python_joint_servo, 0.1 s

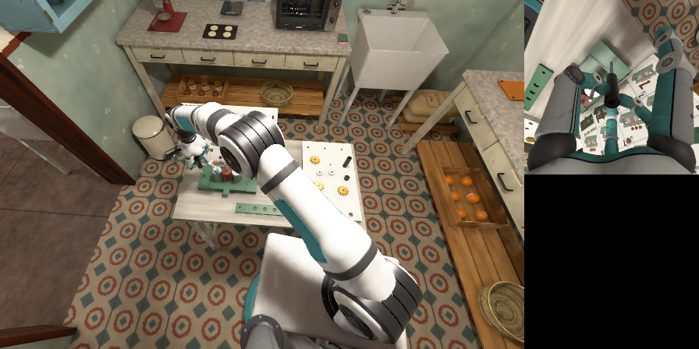R joints -55 62 62 1 55 57, 455 569 145, 0 1 -100, 100 -5 0, 16, tips 0 -17 132, 90 -30 145, 10 13 132, -8 12 132, -98 -32 141. Torso joints 869. Base. Camera 7 205 926, 49 10 -87, 20 -98 0
arm.servo_j([-0.958, 1.084, 1.084, 0.013, 0.961, 0.999])
arm.gripper.move(0.016)
arm.move_thumb(0.000, -0.017, 0.132)
arm.move_index(0.090, -0.030, 0.145)
arm.move_middle(0.010, 0.013, 0.132)
arm.move_ring(-0.008, 0.012, 0.132)
arm.move_little(-0.098, -0.032, 0.141)
torso.move(0.869)
base.move(0.000, 0.000, 0.000)

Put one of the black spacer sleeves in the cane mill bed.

arm.servo_j([-0.958, 1.115, 1.070, 0.013, 0.944, 0.999])
arm.gripper.move(0.001)
arm.move_thumb(0.000, -0.011, 0.128)
arm.move_middle(0.007, 0.010, 0.129)
arm.move_ring(-0.005, 0.007, 0.129)
arm.move_little(-0.100, -0.032, 0.139)
